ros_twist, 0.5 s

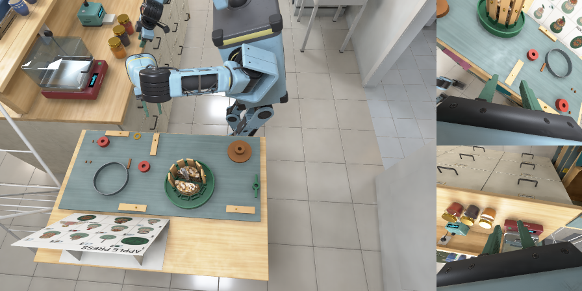R 510 -99 242, 53 -12 -84, -19 95 -26, 34. L 429 263 156, -10 62 -78, 94 31 12, 46. Base. Camera 102 893 1051, 4 -45 -89, -100 0 -4

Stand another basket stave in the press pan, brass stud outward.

right_twist: {linear: {x: 0.000, y: 0.000, z: 0.000}, angular: {x: 0.00, y: 0.00, z: 0.00}}
right_gripper: {position: 0.034}
left_twist: {linear: {x: 0.033, y: 0.045, z: -0.150}, angular: {x: 0.29, y: 0.28, z: -0.67}}
left_gripper: {position: 0.046}
cmd_vel: {linear: {x: 0.000, y: 0.000}, angular: {z: 0.000}}
